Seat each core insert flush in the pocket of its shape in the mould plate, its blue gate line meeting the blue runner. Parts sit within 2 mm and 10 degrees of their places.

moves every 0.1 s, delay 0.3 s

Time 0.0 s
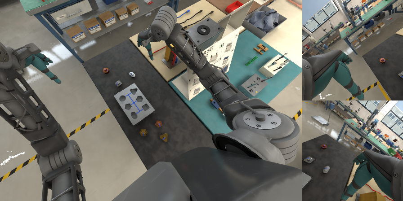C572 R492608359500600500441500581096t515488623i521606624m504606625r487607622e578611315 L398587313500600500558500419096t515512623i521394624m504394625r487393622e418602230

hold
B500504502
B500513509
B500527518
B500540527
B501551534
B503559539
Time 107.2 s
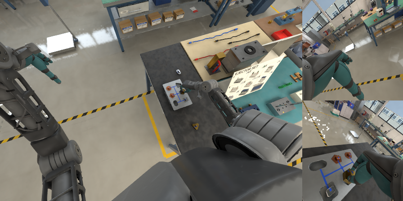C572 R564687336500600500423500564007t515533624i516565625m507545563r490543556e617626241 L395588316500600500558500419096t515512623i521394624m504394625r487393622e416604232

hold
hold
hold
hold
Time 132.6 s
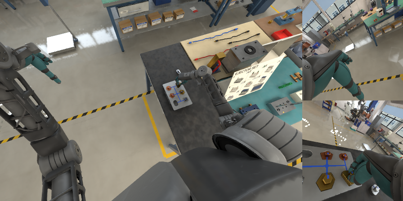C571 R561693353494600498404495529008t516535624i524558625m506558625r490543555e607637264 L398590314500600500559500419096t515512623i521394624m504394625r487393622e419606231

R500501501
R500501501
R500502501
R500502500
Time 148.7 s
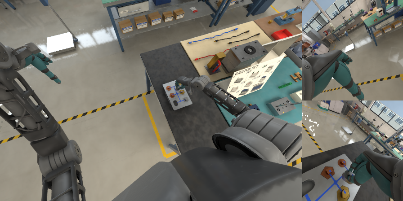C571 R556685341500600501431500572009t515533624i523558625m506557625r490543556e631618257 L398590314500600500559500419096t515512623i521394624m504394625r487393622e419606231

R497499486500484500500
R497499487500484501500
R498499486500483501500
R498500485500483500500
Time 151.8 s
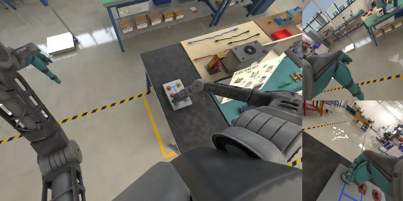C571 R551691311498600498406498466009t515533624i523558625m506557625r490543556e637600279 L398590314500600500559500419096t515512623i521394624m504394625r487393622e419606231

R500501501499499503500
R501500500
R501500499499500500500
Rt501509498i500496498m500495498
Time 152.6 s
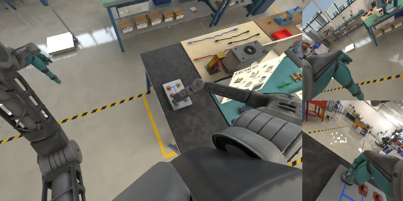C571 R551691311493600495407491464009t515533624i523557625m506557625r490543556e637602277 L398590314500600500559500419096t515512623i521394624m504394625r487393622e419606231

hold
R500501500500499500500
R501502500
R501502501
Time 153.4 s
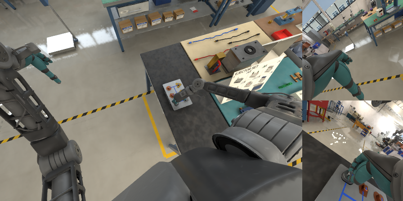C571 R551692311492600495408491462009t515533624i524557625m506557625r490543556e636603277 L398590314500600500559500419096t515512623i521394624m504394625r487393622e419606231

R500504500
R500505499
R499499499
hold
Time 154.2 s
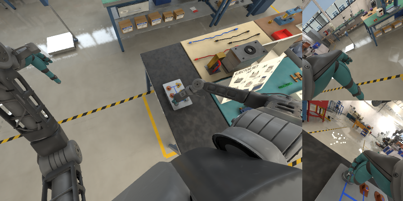C571 R551692312492600495408491462009t515533625i524557625m506557625r490543556e636603277 L398590314500600500559500419096t515512623i521394624m504394625r487393622e419606231

hold
R500500500
R500501500
R500503501
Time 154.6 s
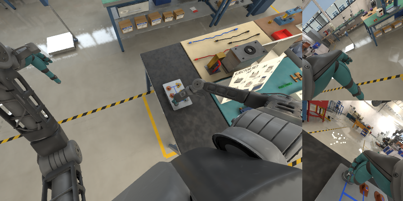C571 R551693311492600495408491462009t515533625i524557625m506557625r490543556e636604277 L398590314500600500559500419096t515512623i521394624m504394625r487393622e419606231

R500504501
R500503501
R499503500
R499504500
R499504500
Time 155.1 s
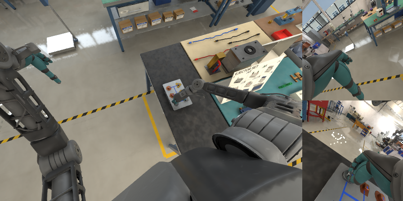C571 R551694312492600494408491462009t515533625i524557625m506557625r490543556e636604277 L398590314500600500559500419096t515512623i521394624m504394625r487393622e419606231

R499503500
R499504500
R499504500
R499503500
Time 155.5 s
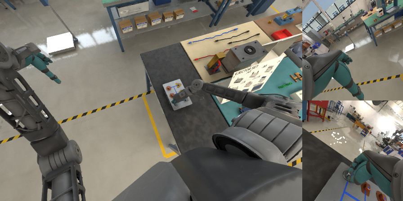C571 R551695312492600495408491462009t515533625i524557625m506557625r490543556e635605277 L398590314500600500559500419096t515512623i521394624m504394625r487393622e419606231

hold
hold
hold
hold
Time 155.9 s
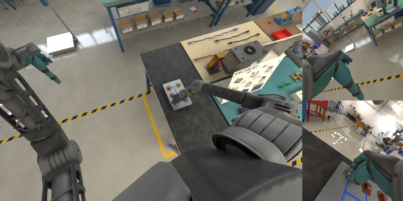C571 R551696312493600495408491462009t515533625i524557625m506557625r490543556e634606277 L398590314500600500559500419096t515512623i521394624m504394625r487393622e419606231

hold
R500501500t500505499i499499500m500498499
R500500500t500501500i500500501m500499500
Rt500498500i500502500m500502500
Rt500495500i500504500m500504500
Rt500490499i500510499m500512499r500499502
Rt500489500i500509500r500499505
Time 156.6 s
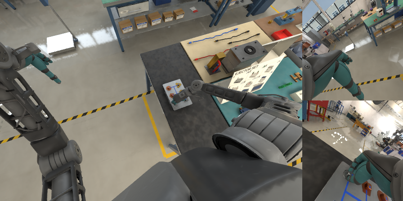C571 R551696311492600495408491462011t515532625i524559626m506558626r490543556e635606277 L398590314500600500559500419096t515512623i521394624m504394625r487393622e419606231

Rt500490500m500507500r500499505
R501499500t499494500r500499506
R501496500r500499505
R500491500t499500500r500499504
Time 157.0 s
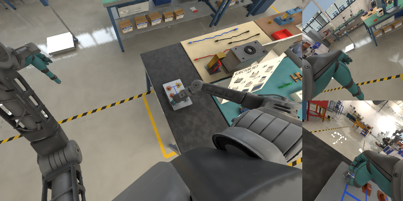C571 R551696312492600495408491462026t515525624i524567625m506567625r490542558e635606277 L398590314500600500559500419096t515512623i521394624m504394625r487393622e419606231

R500485501t500501500i500503500m500502500
R498480503t500502500
R496476505500502500500t500499500i500504500m500504500
R492478512500505499500t500491500i500510500m500511500
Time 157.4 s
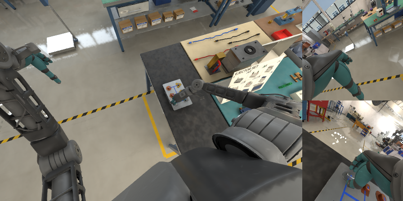C571 R551694312492600495408491462033t515520624i524569625m506569625r490541565e635605277 L398590314500600500559500419096t515512623i521394624m504394625r487393622e419606231

R490483519500507498500t500498500i500503500m500503500
R488484523501508498500t500488500i500512500m500512500
R488484523501509498500t500495500i500503500m500505500e497494514
R488485523501509499500t500487500i500513500m500513500e496494514
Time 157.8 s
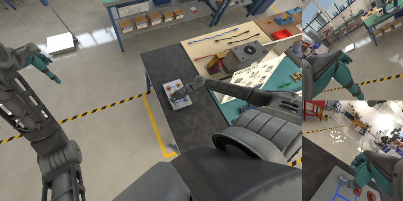C571 R549685315493600495406492467045t515517624i524576625m506577626r490541565e637600279 L398590314500600500559500419096t515512623i521394624m504394625r487393622e419606231

R487485523501509499500t500487501i500512501
R486486523500509498500t501489500i500512500m500511500
R487486523500509498500t501483498i500516498m500518499
R487485525501509499500m500515500
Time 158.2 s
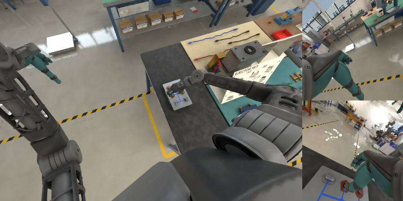C571 R545679324495600497403495477059t514510624i524583625m506585626r490541565e635598284 L398590314500600500559500419096t515512623i521394624m504394625r487393622e419606231

R486484524501509499500
R485483524501509498500
R484482525501509498500
R487485522501508499500
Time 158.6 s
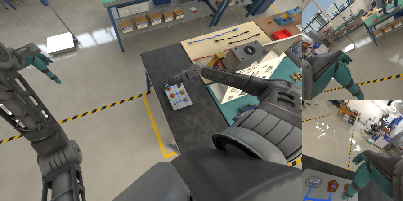C572 R535670337497600498400497492096t515489623i524604624m506605625r490541565e629596291 L395588316500600500558500419096t515512623i521394624m504394625r487393622e416604232

R490490517501507500500
R494494511501505499500
R496495507501503499500
R498496503
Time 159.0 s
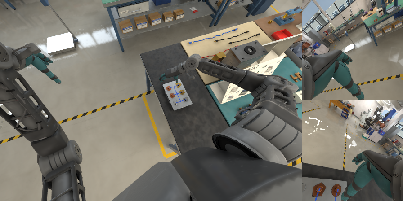C572 R530664346499600499400499505096t516487623i524605624m506606626r490541565e625597296 L395588316500600500558500419096t515512623i521394624m504394625r487393622e416604232

hold
hold
hold
hold
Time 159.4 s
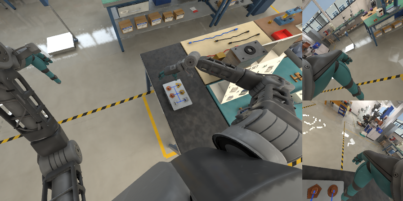C572 R528662349500600500400500509096t516487623i524605624m506606626r490541565e624598298 L395588316500600500558500419096t515512623i521394624m504394625r487393622e416604232

hold
hold
hold
hold
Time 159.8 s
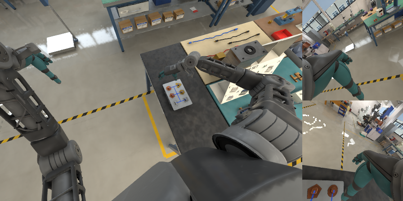C572 R528662349500600500400500508096t516487623i524605624m506606626r490541565e624598298 L395588316500600500558500419096t515512623i521394624m504394625r487393622e416604232

hold
hold
hold
hold
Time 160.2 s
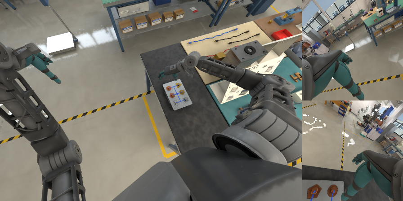C572 R528662349500600500400500508096t516487623i524605624m506606626r490541565e624598298 L395588316500600500558500419096t515512623i521394624m504394625r487393622e416604232

done
